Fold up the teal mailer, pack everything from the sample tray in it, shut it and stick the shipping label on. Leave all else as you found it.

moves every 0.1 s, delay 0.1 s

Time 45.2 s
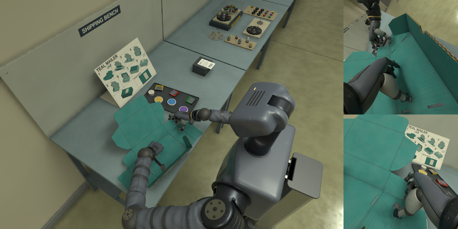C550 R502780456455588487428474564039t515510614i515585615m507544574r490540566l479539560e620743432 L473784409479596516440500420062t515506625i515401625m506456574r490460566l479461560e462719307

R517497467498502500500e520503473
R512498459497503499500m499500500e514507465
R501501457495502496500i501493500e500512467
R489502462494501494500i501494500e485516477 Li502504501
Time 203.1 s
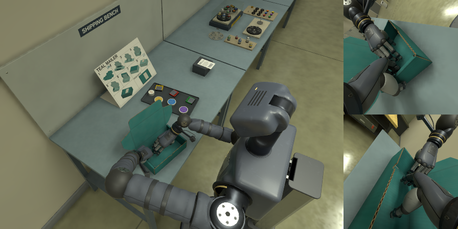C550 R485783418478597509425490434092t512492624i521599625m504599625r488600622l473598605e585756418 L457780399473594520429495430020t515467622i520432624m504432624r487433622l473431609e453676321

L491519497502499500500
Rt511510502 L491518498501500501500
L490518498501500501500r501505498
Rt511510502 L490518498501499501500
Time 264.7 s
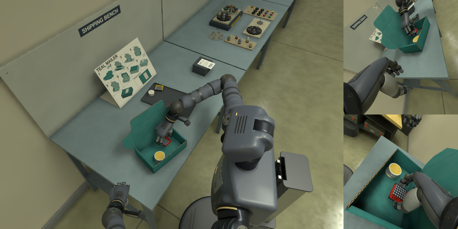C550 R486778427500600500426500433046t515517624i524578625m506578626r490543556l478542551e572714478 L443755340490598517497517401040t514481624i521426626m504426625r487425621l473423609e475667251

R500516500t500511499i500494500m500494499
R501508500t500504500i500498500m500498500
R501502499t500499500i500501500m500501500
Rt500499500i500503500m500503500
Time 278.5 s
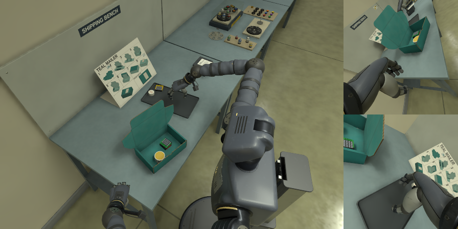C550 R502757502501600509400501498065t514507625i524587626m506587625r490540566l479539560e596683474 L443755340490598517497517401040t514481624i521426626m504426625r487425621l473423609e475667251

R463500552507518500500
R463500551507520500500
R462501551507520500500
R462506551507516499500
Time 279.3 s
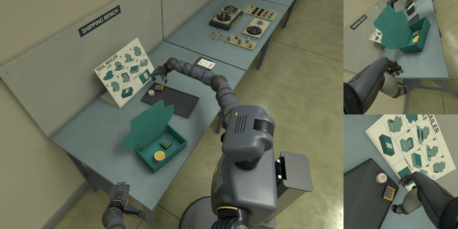C550 R474765543509597522407501536065t514507625i524587626m506587625r490540566l479539560e557715478 L443755340490598517497516401040t514481624i521426626m504426625r487425621l473423609e475667251

hold
hold
R500500500
hold
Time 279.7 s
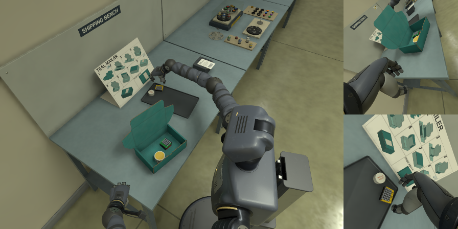C550 R474766544509597524407500536065t514507625i524587626m506587625r490540566l479539560e555716477 L443755340490598517497517401040t514481624i521426626m504426625r487425621l473423609e475667251

R499502500t500498500i500502500m500502500
R500510502
R501520504500499500500i500502500m500502500
R501527504
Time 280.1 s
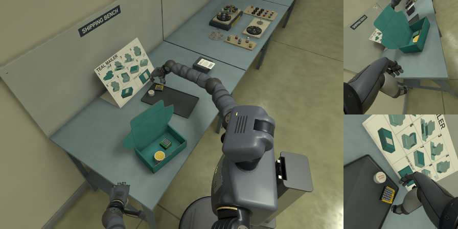C550 R474771545509597524406500535069t514505625i524589626m506589625r490540566l479539560e553718476 L443755339490598517497517401040t514481624i521426626m504426625r487425621l473423609e475667251

R500531503500499500500
R500527502
R500520501
R500510500
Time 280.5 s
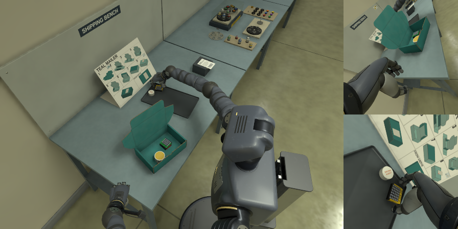C550 R474783546509597524406500535069t514505625i524589626m506589625r490540566l479539560e549723474 L443755340490598517497516401040t514481624i521426626m504426625r487425621l473423609e475667251

R500503499
hold
Rt501503500i500497500m500497500
Rt501511500i500489500m500488500
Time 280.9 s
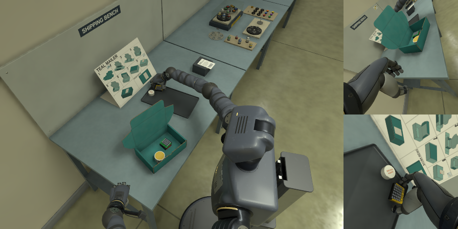C550 R474783546508597524406499535069t515505625i523589625m506589625r490540566l479539560e549723474 L443755340490598517497517401040t514481624i521426626m504426625r487425621l473423609e475667251

Rt500511500i500488500m500488500
Rt500509500i500488500m500495500
Rt500498500i501495500
Rt500498500i501500500m500498500
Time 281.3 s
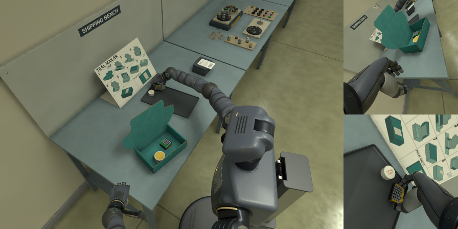C550 R473783546508597524406499535052t515513625i523579626m506581626r490540566l479539560e549723474 L443755339490598517497517401040t514481624i521426626m504426625r487425621l473423609e475667251

Rt500513498i500495499m500491498r500500499l500500499
R501502500t502530494i499486498m499484496r500500497l500500497
R501501500t503541488i498479496m499479493
R501492500t502536489i499482496r500500497l501501497
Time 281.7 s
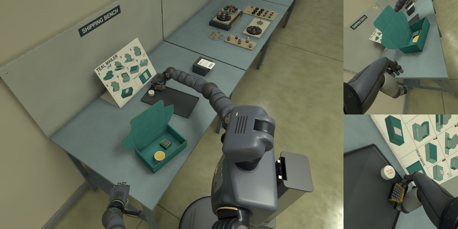C550 R474783546508597524406499535047t516516624i523577625m506579625r490540563l478539557e549723474 L443755339490598517497517401040t514481624i521426626m504426625r487425621l473423609e475667251

R501480500t502535490i499481496m500478493r500500497
R500467500t501531492i499484497m500482495r500500497l501501498
R500462499t500526494i499487498m500484496r500500497l500500498
R500473499t500520496i499490499m500488497l500500498
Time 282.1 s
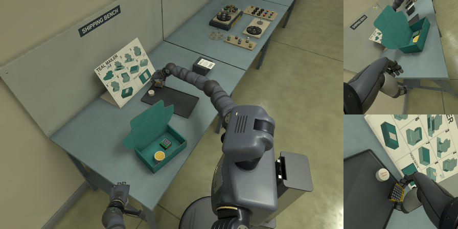C550 R474771546509597524406500535047t516515624i524576625m506578625r490540560l479540554e553718476 L443755340490598517497516401040t514481624i521426626m504426625r487425621l473423609e475667251

R500490500t500514498i499493499m500491498r500501497l500500498
Rt500510499i500495500m500492499l500501498
Rt499509499i500496500m500493499
R501499499t500513498i500495499m500491498r499501499l500501499
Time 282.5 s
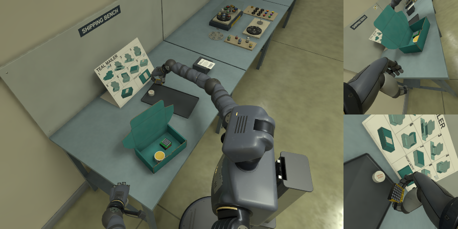C550 R474769546509597524406500535049t515514624i524576626m507578626r490541557l478541552e553717477 L443755340490598517497516401040t514481624i521426626m504426625r487425621l473423609e475667251

R506490493499500500500t500518498i499493499m500489498
R513480487498500501500t501520497i499492499m499488497r500502499
R521475478497497501500t501523496i499491499m499487497
R527475469495494500500t501522496m499488497
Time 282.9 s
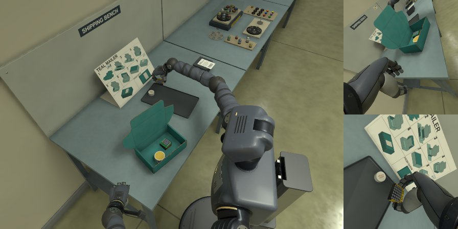C550 R479762540508597522406500533048t515514624i524576625m506578626r490542556l478542551e564713479 L443755340490598517497516401040t514481624i521426626m504426625r487425621l473423609e475667251

R530484461494489499500t501521497i499492499
R529494456494485499500t501519497m500489497
R529499455493484499500i499493499
R529500455493484499500t500518497e530460494
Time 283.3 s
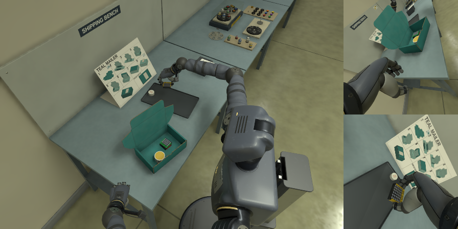C550 R491757522505599516401503514048t515514624i523576625m506578626r490543556l478542551e583696479 L443755340490598517497517401040t514481624i521426626m504426625r487425621l473423609e475667251

R529500455493485499500i500493499m500490498e527464491
R530499455494485500500e526469489
R530500456494485500500
R530500456494486501500t500517498m500490497
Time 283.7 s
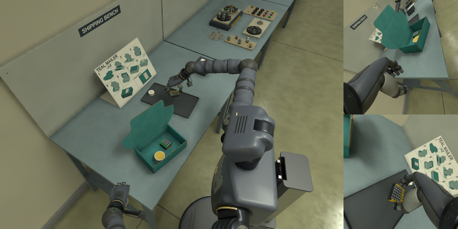C550 R504757502503600509401504490048t515514624i524576625m506578626r490543556l478542551e595682474 L443755340490598517497517401040t514481624i521426626m504426625r487425621l473423609e475667251

R529500456494486501500i499494499
R529500455494487501500t501516498
R527500454495488501500
R525500453496488500500t501518497
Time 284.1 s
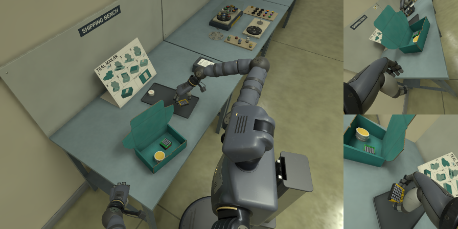C550 R516757482500600502404501471048t515514625i523576625m507577625r490543556l478542551e606675467 L443755340490598517497517401040t514481624i521426626m504426625r487425621l473423609e475667251

R519500451498489500500
R513501449499489500500t500519497i500493499m500490498
R504500448499489500500m500489497
R495500448499489500500i499492499
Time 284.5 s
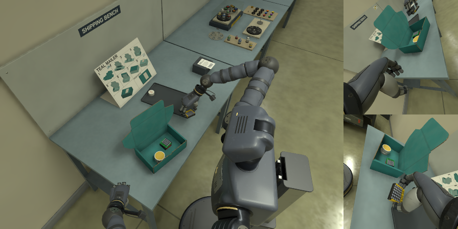C550 R521757459500600501410500456048t515514624i524576625m507578626r490543556l478542551e610671463 L443755340490598517497517401040t514481624i521426626m504426625r487425621l473423609e475667251

R485500451499489500500t501519497m499489497e479497511
R476500454500488500500e469504518
R467501459500488500500
R461501464499488500500
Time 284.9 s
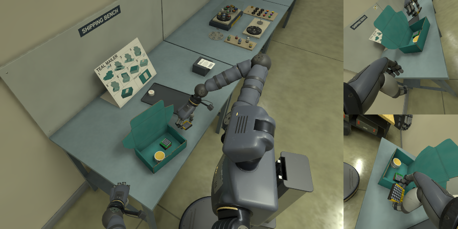C550 R511757439500600501420501440048t515514624i523576625m506578626r490543556l478542551e598674470 L443755339490598517497517401040t514481624i521426626m504426625r487425621l473423609e475667251

R457502471499491500500
R455505477500494500500
R458515484
R464526489
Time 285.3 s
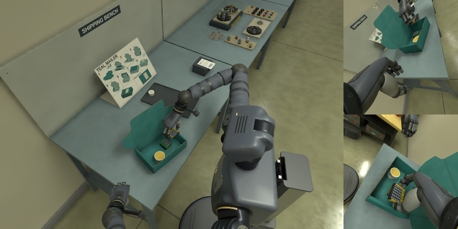C550 R492761429501600500426501432048t515514624i523576625m506578625r490543556l478542551e579702479 L443755340490598517497516401040t514481624i521426626m504426625r487425621l473423609e475667251

R478532494500500501500
R493531497
R501525499
R502517500t500515498i500494499m500491498
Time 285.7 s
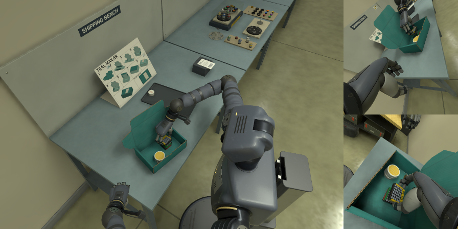C550 R486774427501600500426500432048t515514624i523576625m506578625r490543556l478542551e573714478 L443755340490598517497517401040t514481624i521426626m504426625r487425621l473423609e475667251

R501509500t500506500i500498500m500497500
Rt500499500i500501500m500501500
R500500500t500498500i500502500m500502500
Rt500497500i500503500m500503500
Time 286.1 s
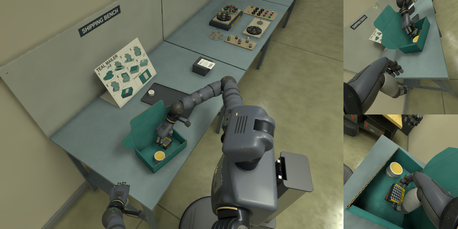C550 R486776427500600500426500432052t515512625i524578626m506579626r490543556l478542551e573715478 L443755340490598517497517401040t514481624i521426626m504426625r487425621l473423609e475667251

Rt500497500i500504500m500504500
Rt500497500i500506500m500505500r500498503l500499503
Rm500503500r500498506
Rr500500505l501497504
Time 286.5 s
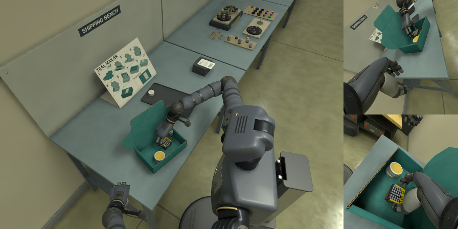C550 R486776427500600500426500432060t515509625i524584626m506584626r490541559l478541554e573715478 L443755340490598517497517401040t514481624i521426626m504426625r487425621l473423609e475667251

Rt500501500r500500502l501498503
Rt500501500r500500502l501499503
Rl500500502
Rr500500502l500500502
R500498500t500502500i500498500m500498500r500499503l500500502
